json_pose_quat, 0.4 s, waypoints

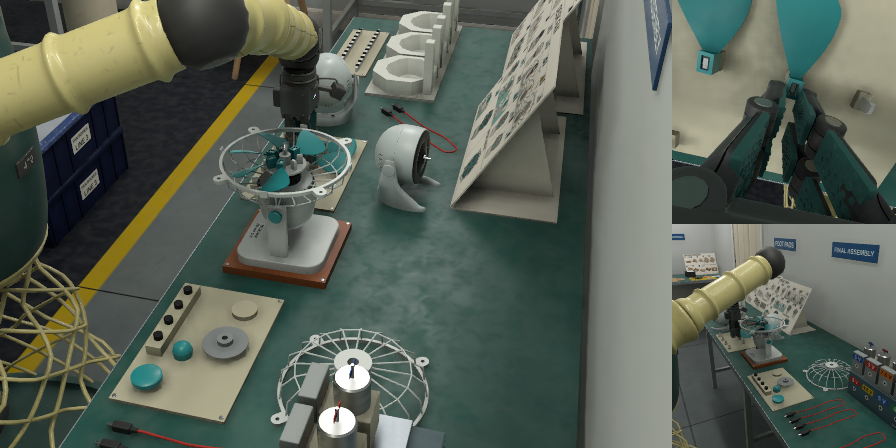R 577 340 39, 0 0 -100, -12 -99 0, 10. Base. Camera 858 -1042 844, -13 81 -57, 99 15 -1
{"arm": {"position": [0.577, 0.340, 0.039], "rotation": [0.001, 0.998, -0.061, 0.000], "gripper": 0.010}, "base": [0.000, 0.000, 0.000]}

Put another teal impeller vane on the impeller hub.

{"arm": {"position": [0.578, 0.339, 0.050], "rotation": [0.000, 0.998, -0.061, 0.001], "gripper": 0.005}}
